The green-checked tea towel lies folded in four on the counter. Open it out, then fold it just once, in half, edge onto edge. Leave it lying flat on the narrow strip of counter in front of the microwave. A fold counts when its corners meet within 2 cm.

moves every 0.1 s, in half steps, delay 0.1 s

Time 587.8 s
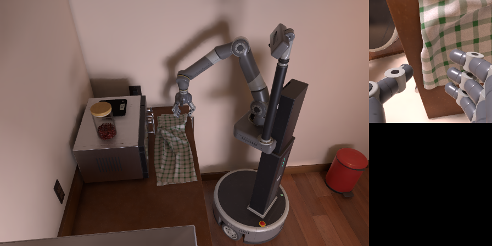C540 R491802626500600498401500516052t500461676i530537678m500536678r470536678e576678624

R500524482502500501500t500506499i500497500m500497500r500497500
R501522489t500502500i500499500m500499500r500499500
R502522496t500505499i500497499m500497499r500496499
R501522498t500501500i500499500m500499500r500499500
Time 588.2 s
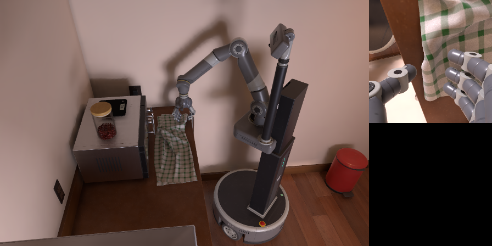C540 R492808623500600499401500517045t500466675i530534678m500534678r470534678e574679624

R501522498t500504499i500497499m500497499r500497499
R501516498t500501500i500500501m500500501r500499500
R500510500t500505500i500498500m500498500r500497500
Rt500500501i500500501m500500501r500500501
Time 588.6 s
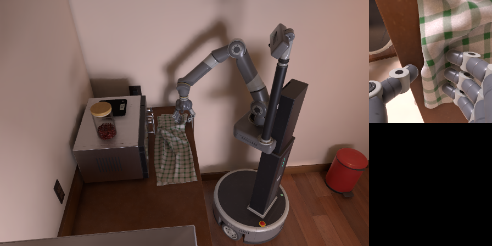C540 R492812623500600499401500517041t500468675i530532678m500532678r470531678e572681625

R502502501t500505499i500497499m500497499r500497499
Rt500497500i500499500m500499500r500500501
Ri500499500r500499500
Rt500499501i500497501m500497501r500498501
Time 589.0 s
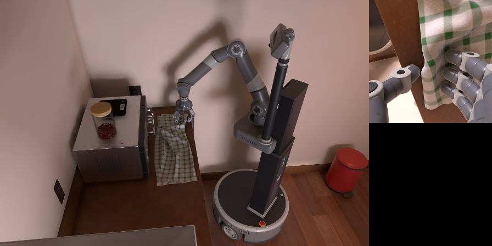C540 R492812623500600499401500517037t500470675i530531678m500531678r470530678e571681625

Rt500503500i500499500m500499500r500499500
Rt500501501i500498500m500498500r500498500
Rt500503499i500497499m500498499r500497499
Rt500502501i500496500m500497500r500497500
Rt500503500i500498500m500498500r500498500
Rt500501500i500498500m500498500r500499500
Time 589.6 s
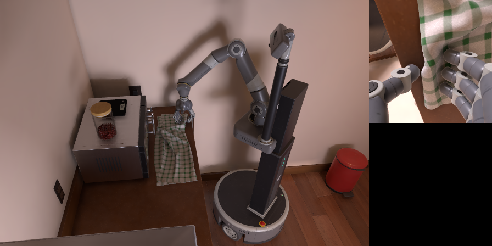C540 R492812623500600499401500517034t500471675i530527678m500528678r470527678e571681625

Rt500504499i500498500m500498500r500497500
Rt500503500i500496500m500496500
Rt500502500i500499500m500499500r500499500
Ri500498500m500498500r500499500
Rt500503499i500498499r500498499
Rt500507498i500496499m500496499r500495499
Rt500510497i500494499m500495499r500494499
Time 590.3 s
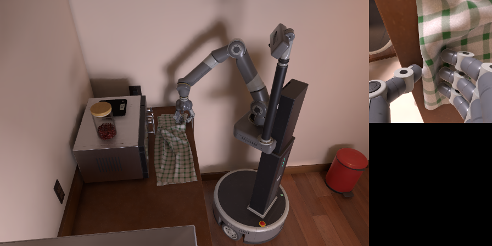C540 R492812623500600499401500517026t500475675i530524678m500524678r470524678e571681625

Ri500495499m500495499r500495499
Rt500507498i500495499m500495499r500495499
Rt500506499i500496499m500496499r500496499
Ri500496499m500496499r500496499
